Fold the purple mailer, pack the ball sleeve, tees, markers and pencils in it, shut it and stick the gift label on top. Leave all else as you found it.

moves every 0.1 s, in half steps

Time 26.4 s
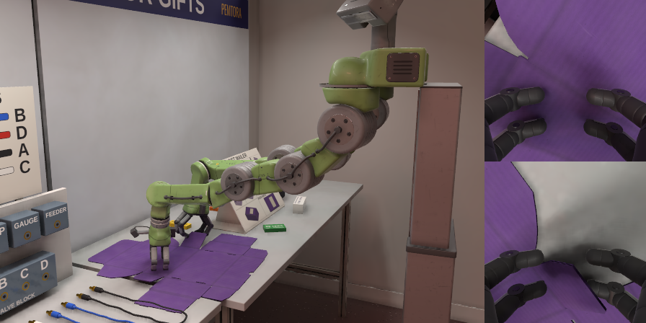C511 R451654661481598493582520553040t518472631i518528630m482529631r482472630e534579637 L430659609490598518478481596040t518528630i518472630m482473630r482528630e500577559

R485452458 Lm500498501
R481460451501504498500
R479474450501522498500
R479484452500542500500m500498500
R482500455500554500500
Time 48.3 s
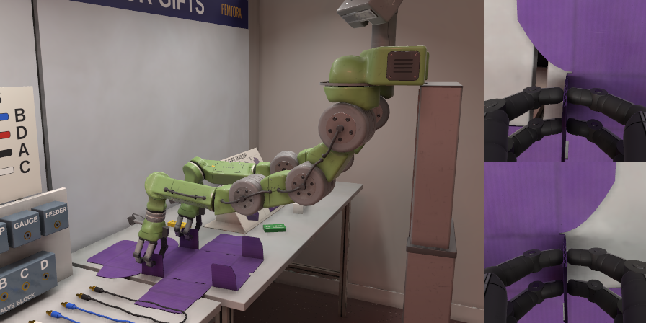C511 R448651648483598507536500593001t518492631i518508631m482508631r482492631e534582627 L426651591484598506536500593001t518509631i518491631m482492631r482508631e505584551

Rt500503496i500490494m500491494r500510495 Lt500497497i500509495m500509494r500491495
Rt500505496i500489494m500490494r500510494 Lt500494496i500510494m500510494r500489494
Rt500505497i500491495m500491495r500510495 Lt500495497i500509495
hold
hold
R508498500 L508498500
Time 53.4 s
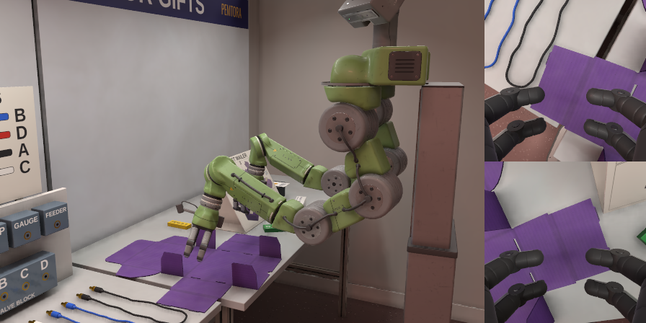C511 R505633665481598499568514572040t518472631i518528631m482528631r482472631e579594625 L465632556469593480497520598040t518528631i518472631m482472631r482528630e547598530

R514554571488532499500 L526512414506472502500
R488574569490526499500 L484538433531478488500
R480582559492520500500 L450560452552484480500
R488576534498512501500 L440568463555488483500
R497562512 L454568474545492488500
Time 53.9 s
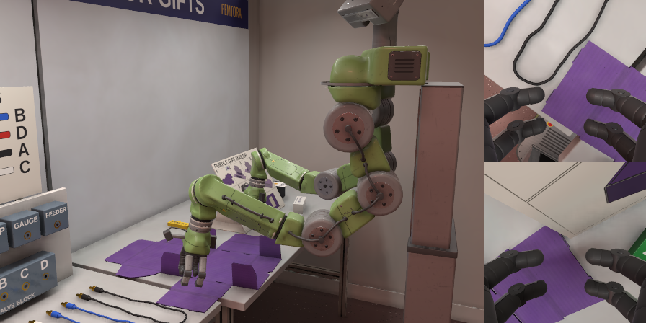C511 R504651680481598493581519555040t518472631i518528631m482528631r482472631e574599633 L461644541480598504479492597040t518528631i518472631m482472631r482528630e546602524

R504534499 L478564483526496495500
R505510497 L496556493
L504534499
R502500501500500500500
L502500501500500500500
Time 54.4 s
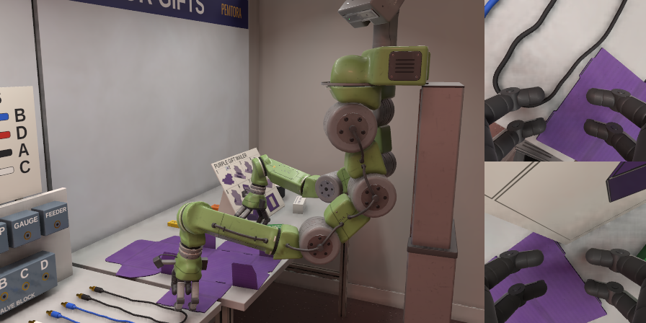C511 R505656680481598494582519555040t518472631i518528631m482528631r482472631e575600633 L458655539482597515477481595040t518528631i518472631m482472631r482528630e545606523

L500500500
hold
R501500498 L502502499
R503512497505502504500 L504516499
R502524494510504507500 L506530502
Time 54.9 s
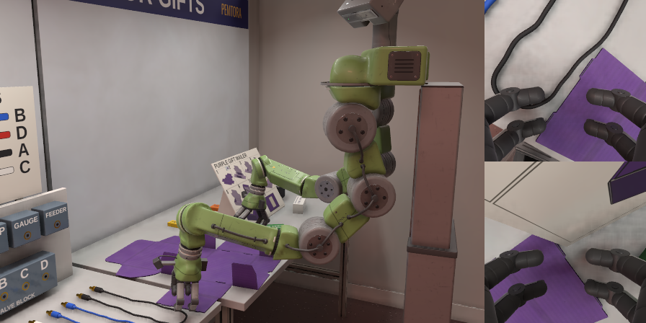C511 R504657680480598495582519554040t518472631i518528631m482528631r482472631e575601632 L458657539482597515477481595040t518528631i518472631m482472631r482528630e545606523

R499520489509502505500 L507522506
R498504485 L507504511499500502500
R496480486 L507480512
R498464487 L507462512
R495454482 L509450517
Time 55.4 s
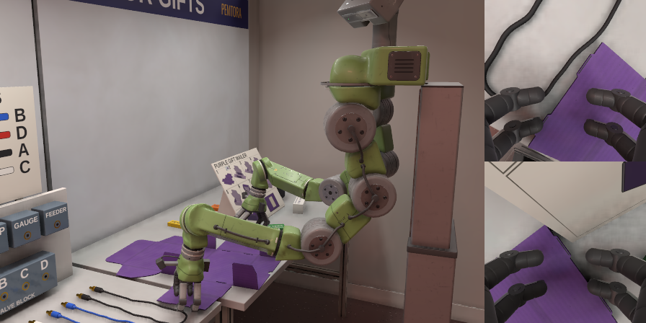C511 R504657678478598500582519555040t518472631i518528631m482531632r482472631e577602629 L459657541482597515477481596040t518528631i518472631m482469632r482528630e546606523

R491450472m500495498 L515448527m500505498
R487454461 L520452539m500508497
R483460453m500493498 L520458546m500507498
R479464450m500499500 L521464548m500501500
R480470448 L523468550
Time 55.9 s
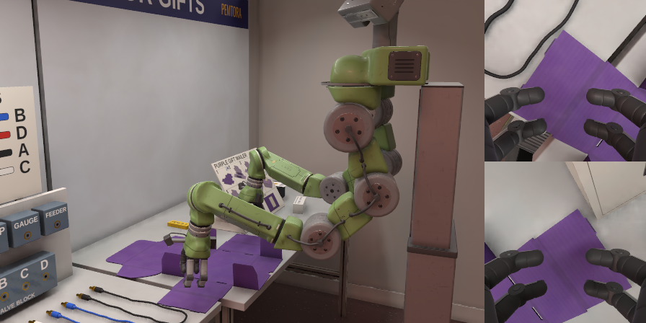C511 R500644667478597500582519555040t518472631i518528631m482527630r482472631e577600626 L463644552481597515477481596040t518528631i518472631m482473630r482528630e547604525

R479478446 L525476555
R479486444 L527484558
R478496441 L527498558
R479504446 L524506553
R487506467 L515506534
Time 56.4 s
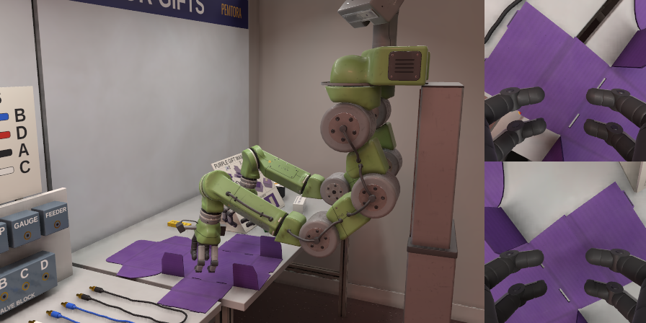C511 R494642653478598500582518554040t518472631i518528631m482528630r482472631e576600622 L469642567482597514477481596040t518528631i518472631m482472630r482528630e548604527

R497496489 L505496510
R508466507499500502500 L498466493
R517442513505500504500t500503500i500497499m500497500r500503499 L499440489499506498500t500503500i500497500m500497500r500503500
R533440495521498508500t500505500i500494499m500495500r500506499 L511440518493522496500t500507504i500492506m500491506r500508506
R548454466537496515500r500505500 L526460554485538494500t500510510i500490511m500486514r500514514
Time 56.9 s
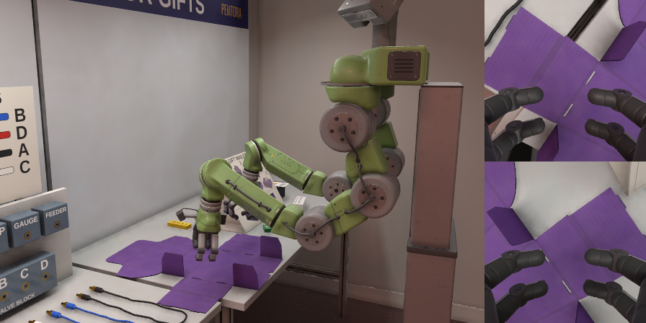C511 R496633652475597506581518556035t518474631i518526630m482525630r482474630e580599620 L470633569484598514483483597045t518530631i518469632m482470632r482531632e545599529

R561470443552496522500t500503500i500495500m500495500r500505500 L536482584482548490500t500517515i500484515m500483515r500516515
R569482431560496524500t500502500i500496500m500496500 L541502600480552490500t500518512i500487510m500487509r500513509
R572490427554490520500t500502500r500503500 L543526602482548490500t500515506i500486505m500488504r500512504
R572496432545482516500t500503500 L542544598486542492500
R570510439521466500500t500501499i500497499m500497499r500504499e605494525 L534556583490532493500e491500529
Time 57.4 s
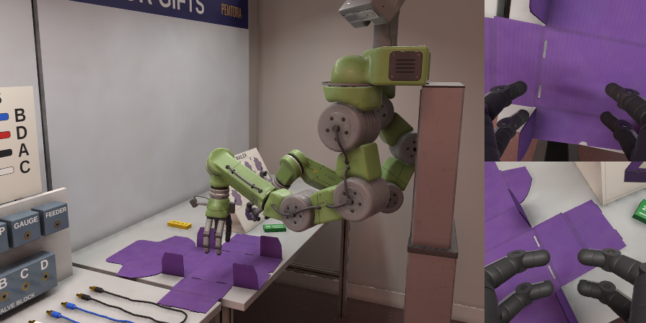C511 R514627636455578544573504568025t518479631i518520630m482520630r482480631e615603614 L480636593497600501525500597088t518553647i518448646m482448647r482552647e537593543

R569522443497454480500t500501500i500500501m500500501r500501500 L527560564493524496500
R567528443484448470500i500501500r500499500 L516560538497514497500
R561532447482448470500m500501501 L507552512
R545534461486462477500i500501500 L501534498
R526534474491478487500 L499512496
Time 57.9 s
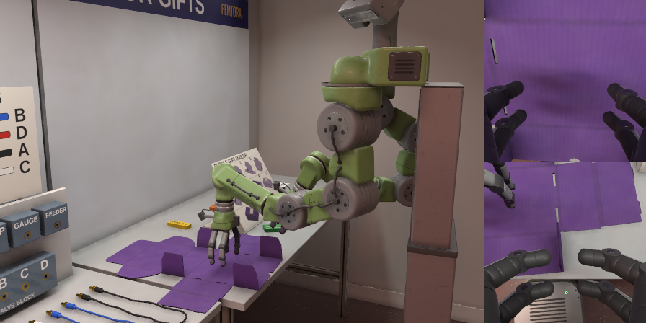C511 R530635623459589519540499591025t518480631i518520630m482520631r482480630e630598614 L484649603499600497537503593091t518554647i518447646m482446647r482554647e536595548

R512524489
R505510497497498497500
Re485550500
R501498498500500500500
hold
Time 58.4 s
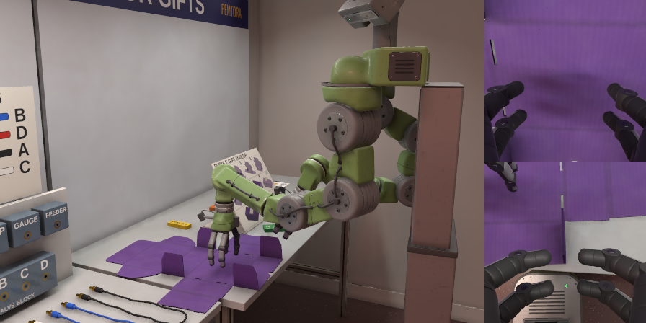C511 R531638622461591515537500593025t518480631i518520630m482520631r482480630e631598614 L484650603499600498536502593091t518554647i518447646m482446647r482554647e536595548

hold
hold
hold
R501500498
R501502498
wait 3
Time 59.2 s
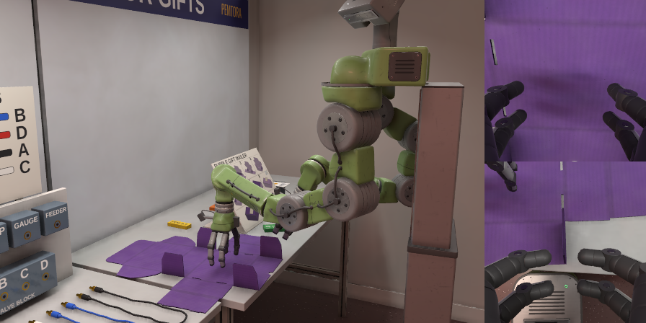C511 R531639622461591516537500593025t518480631i518520630m482520631r482480630e631598614 L484650603499600498536502593091t518554647i518447646m482446647r482554647e536595548

R501486532502506499500t500495500i500505500m500506500r500495500e487512481 L499460489t500491500i500506500m500505500r500495500
R497476566506514495500t500492500i500508500m500508499r500492500e463526468 L494424477t500485494i500512497m500511498r500489498
R477478591509528492500r500493500e421540479 L485420454501494502500t500486493i500513495m500512496r500488496
R455490603512540489500m500504500e385540499 L475438430503486503500t500493495i500513489m500512491r500488491
R440498610515546486500t500499500e370524518 L466464402507476504500t500496495i500513487m500513486r500487486e503492476
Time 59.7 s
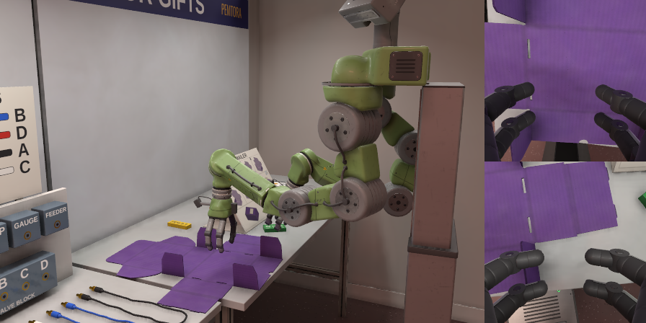C511 R526635640469591527553494585040t518472631i518528630m482527630r482473631e616605609 L481635594497600500532501595062t518539640i518461641m482459643r482541643e537590543

R435500612515548486500 L461484386509470505500t500491491i500511490m500512488r500488488
R440504610508544488500 L460496375511468505500t500491494i500500501m500500501r500500501
R446508605493538494500 L460498374511468505500t500497500i500502502m500502503r500498503
R455522595466528502500 L460498375511468505500t500505503i500502498m500502498r500498498
R464538587444518513500 L459506379510468507500t500502497i500502495m500502494r500498494
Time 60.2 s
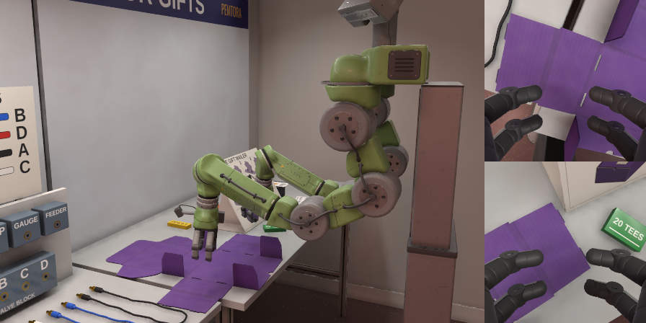C511 R512638665488594533577488562040t518472631i518528630m482528631r482472631e584605619 L471633566492599508507492599047t518531636i518469635m482467637r482533637e543594529

R474550574441512516500 L457528391510468507500t500497494m500500495r500499495
R481556557452508515500 L456550403510466507500t500495495i500501499m500501498r500499498
R490558533472504510500 L461566422509470505500r500498500
R497556510490502505500 L470574441507478504500m500503500r500498500
R501534498 L484574464503486503500t500498500i500501500m500501500
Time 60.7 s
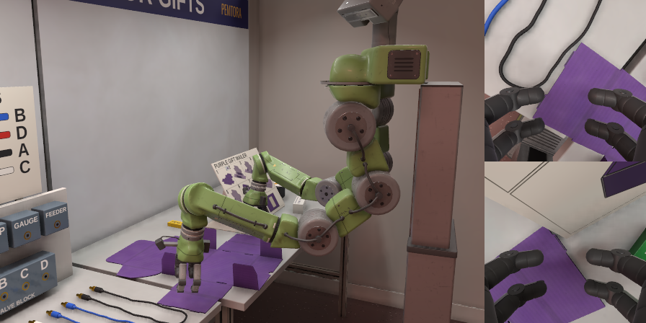C511 R506652679481598495582519554040t518472631i518528630m482528631r482472631e575605632 L460644541484598515481482597042t518529631i518472631m482471631r482529631e544602523

R503510497 L494562484m500501500
L501536496t500499500
R502500501
L502500501499500502500
hold
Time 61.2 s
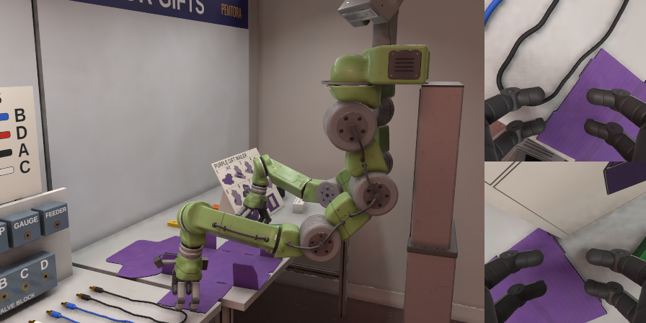C511 R506655679480598495582519554040t518472631i518528630m482528631r482472631e576605632 L458655538482597515477481596040t518528631i518472631m482472631r482528631e546605523

R501500498 L505500497499500502500
R501504498 L523504494499500504500
R500508500 L538510490500498506500
R502512501 L531514493500498506500
R502514499 L515516498
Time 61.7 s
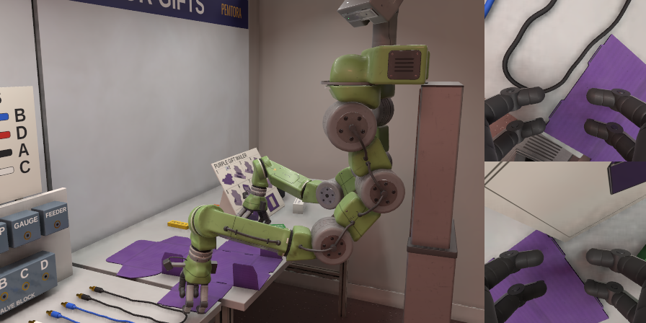C511 R505657679480598495582519554040t518472631i518528630m482528631r482472631e576606632 L463657537479597514477481595040t518528631i518472631m482472631r482528631e553606522

R501518498 L504518501
R499518498 L499518502
R497510495 L501510502
R498502491 L505504506
R499502489 L506502508
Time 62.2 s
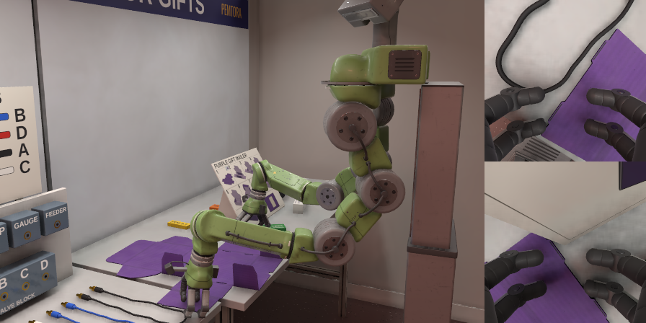C511 R505660678481598495582519554040t518472631i518528630m482527630r482472631e576607631 L464660538478597514477481595040t518528631i518472631m482473630r482528631e554607522

R499502489m500501501 L506502508
L505502506
R500500494m500501501 Lm500500501
R501494496 L506496502
R501486496 L506488502
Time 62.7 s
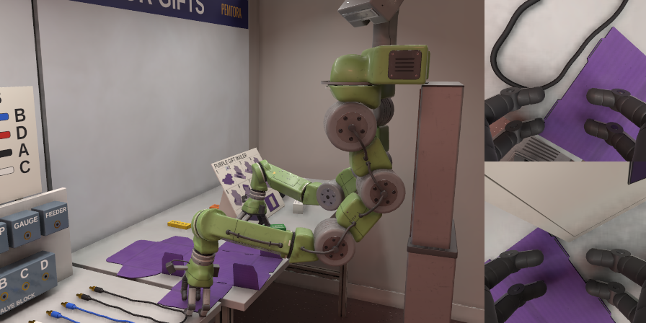C511 R504660677481598495582519555041t518472631i518528630m482530631r482472631e576607631 L464659539479597514477481596040t518528631i518472631m482470631r482528631e554607522

R501478496m500499500 L504478501m500502501
R500470494 L503470503m500503500
R498466491m500497499 L505466506500500500500
R497464489 L505466510m500505499
R498468487m500495499 L507468512m500506498
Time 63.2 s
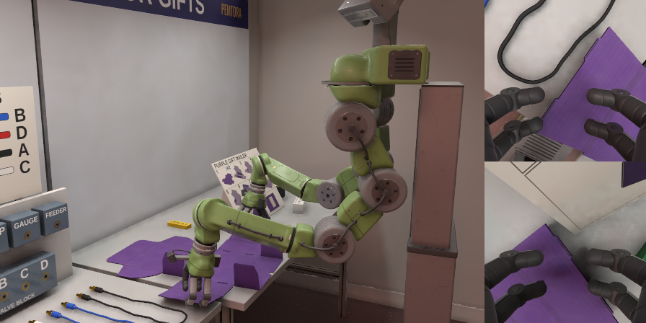C511 R504652676480598496582519555041t518472631i518528630m482531632r482472631e575605631 L465652540478597514477481596040t518528631i518472631m482468633r482528631e554605522

R496472484m500494498 L508470515
R495476482 L508474517m500508497
R496482486m500493498 L507482512m500509497
R505498510m500492498 L497500489m500510496
R516518532 L484518468m500510497
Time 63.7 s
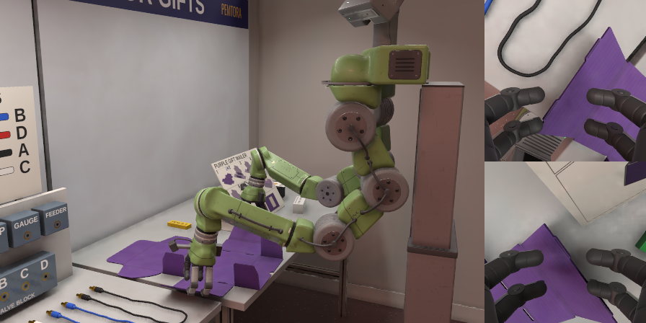C511 R504647675480598496582519555041t518472631i518528630m482529631r482472631e575604631 L465647541478597514478481596040t518528631i518472631m482471631r482528631e553604522

R516538532m500494498 L470538474501500496500m500508497
R509544519m500498499 L463546491502500494500m500500501
R504532507m500502501 L475532501502500494500m500496502
Rm500504501 Lm500495502
Rm500504501
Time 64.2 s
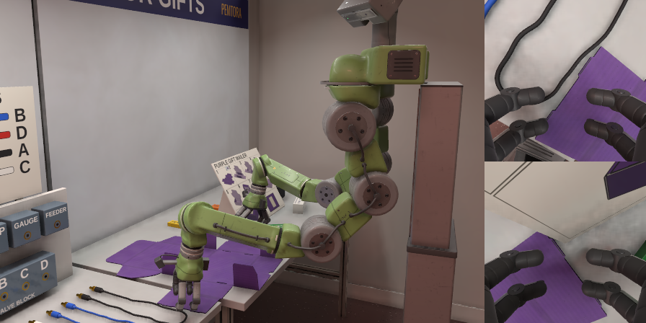C511 R505655679481598495582519554040t518472631i518528630m482525630r482472631e575605632 L459655539483597515477481595040t518528631i518472631m482474630r482528631e546605522

hold
R504498499 L502498499
hold
R500500500 L498502499
hold
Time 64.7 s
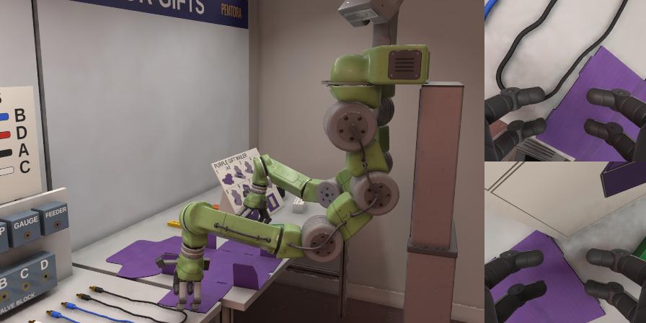C511 R506655679480598495582519554040t518472631i518528630m482528630r482472631e575605632 L459655538482597515477481595040t518528631i518472631m482473631r482528631e546605522

hold
hold
R503504497 L521504494499500504500
R502510492 L537508488498498508500
R502516492 L530514490
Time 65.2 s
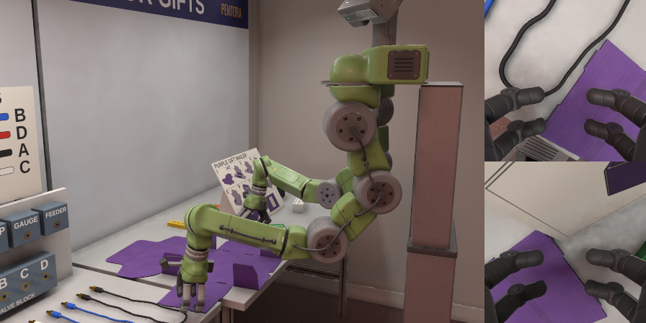C511 R506657679481598495582519554040t518472631i518528630m482528630r482472631e576606632 L462656537480597514477481595040t518528631i518472631m482473631r482528631e552606522

R501518496499500502500 L513518498
R501516498 L502518501
R499514498 L499514502
R499506496500500500500 L501508502
R500500494 L505502504
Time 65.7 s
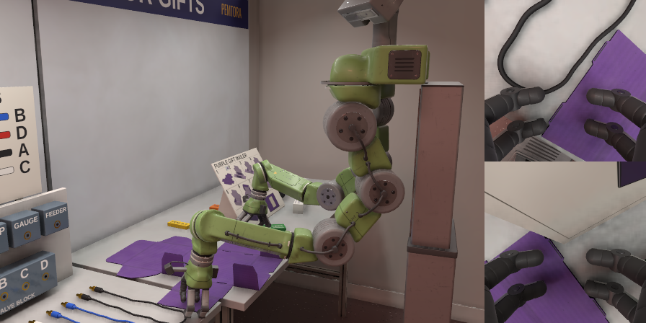C511 R505660678480598495582520554040t518472631i518528630m482527630r482472631e576607631 L464660537479597514477481595040t518528631i518472631m482473630r482528631e554607522

R498500491m500501501 L508502509m500499501
R497500489 L507502511
hold
Rm500499501 L503502503
R501494496 L504496501m500501501
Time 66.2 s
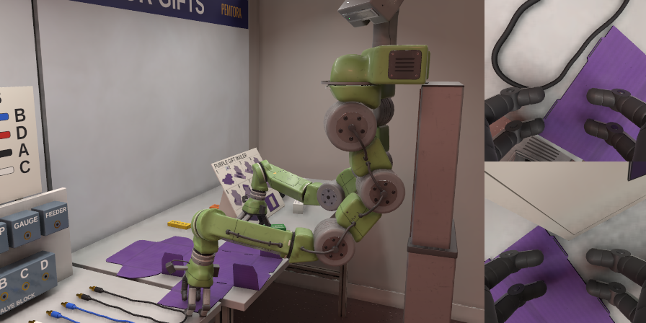C511 R505660677480598495582519554041t518472631i518528630m482530630r482472631e576607631 L464659539479597514477482596040t518528631i518472631m482471630r482528631e554607522

R501486496 L504488501502500501500
R499478496m500497500 L503478503
R500474494 L505474504m500503500
R500474492m500496499 L505474506m500504499
R500478492m500495499 L505478506m500506498
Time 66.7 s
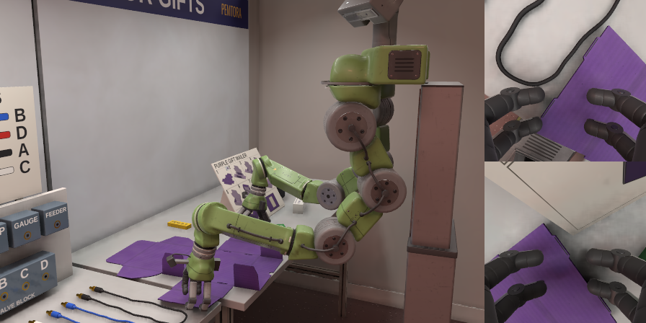C511 R505655676480598495582519555041t518472631i518528630m482531632r482472631e576606630 L465655540478597514477481596040t518528631i518472631m482468632r482528631e554606522

R500486494m500494498 L503486505m500507498
Rm500493498 Lm500508497
Lm500509497
Rm500492497 Lm500509497
R500498494 L503498503m500510497
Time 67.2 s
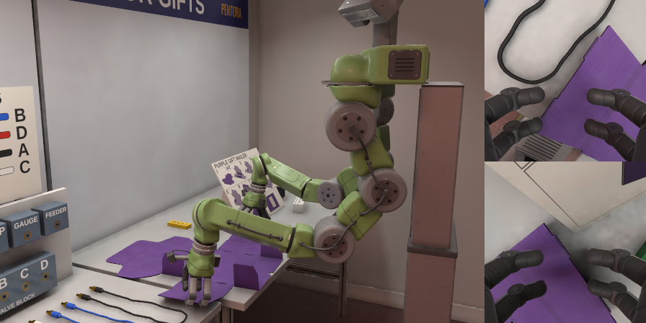C511 R504653676480598495581519555041t518472631i518528630m482531632r482472631e576605631 L465653540479597514478481596040t518528631i518472631m482468632r482528631e554605522

R496486486m500491497 L507486511m500510497
R491472474m500491497 L510472522m500511497
R486464463m500491497 L515464534m500510497
R483464451m500491497 L520464546m500511496
R479470444m500490498 L524470553m500512497
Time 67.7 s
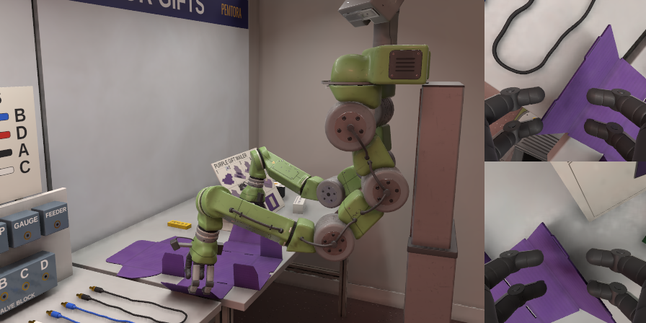C511 R502646671480598496581519555041t518472631i518528630m482530630r482472631e575604629 L466646544478597514478481596040t518528631i518472631m482469630r482528631e554604523

R476480439m500490499 L526478560m500512498
R474488440m500494501 L526488562
R475488443m500497501 L524490561m500504501
R478494441m500499502 L525496557m500501501
R481502444m500500502 L526502554m500500501
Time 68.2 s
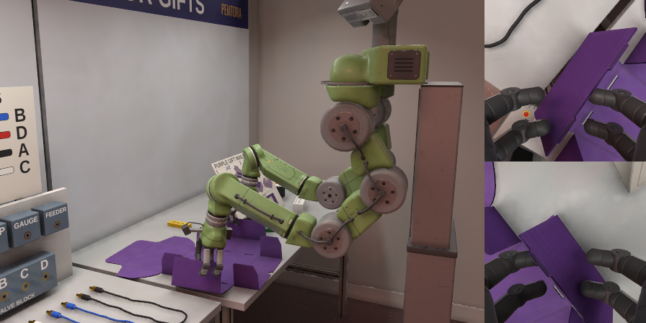C511 R496642655481598495581519555042t518470632i518528630m482524629r482472631e574603625 L473641561479597513478482596042t518530632i518472631m482476629r482528631e554603524

R488504463m500499502 L518504532m500501501
R496502484t500501499i500496499m500494500r500504499 L507502512t500499499i500504498m500508498r500496498
Rt500505497i500490496m500488496r500510496 Lt500497499i500507498m500509498r500493498
R501500498t500509496i500485494m500483493r500515494 Lt500497498m500510497r500493497
Ri500489496m500485494r500511496 Lt500495497i500505498m500507497r500494498
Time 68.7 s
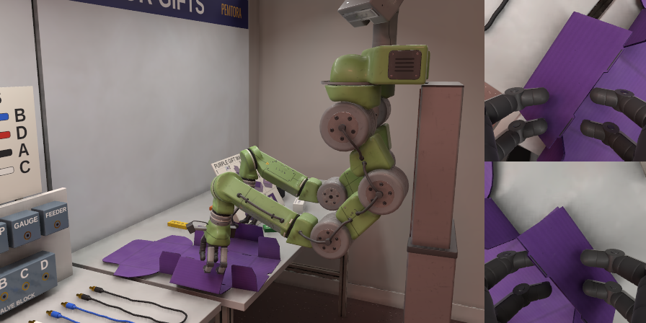C511 R494642650481598495581519556035t518469632i518520627m482526630r482480627e574604623 L475642565479597514478482596038t518532633i518477629m482474630r482523629e554603524

Rt500507497i500496499m500487495r500504499 L502498501t500494496i500504499m500508497r500496499
Rt500504498i500504502m500490497r500496502 Lt500493495m500508497r500496499
Rt500502499i500506503m500492498r500494503 Lt500493496i500503499
R502498499t500501500i500508503m500495499r500492503 L501496498t500495497i500499500m500506499r500501500
R507472506t500501500i500506502r500494502 L498470493i500498501m500504500r500503501
